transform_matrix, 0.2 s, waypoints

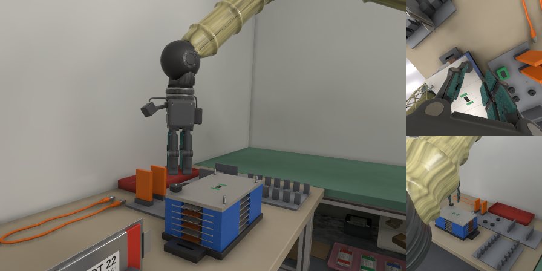R 814 34 983, 0 -1 -100, 45 -89 0, 40. Base. Camera 596 612 1130, 27 -96 -13, -96 -27 3
matrix: 0.893 0.449 -0.002 0.814 0.449 -0.893 -0.007 0.034 -0.005 0.005 -1.000 0.983; gripper: 0.040
base: 0.000 0.000 0.000

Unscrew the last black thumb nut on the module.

matrix: 0.917 0.399 -0.003 0.814 0.399 -0.917 -0.007 0.050 -0.006 0.005 -1.000 0.981
base: 0.000 0.000 0.001
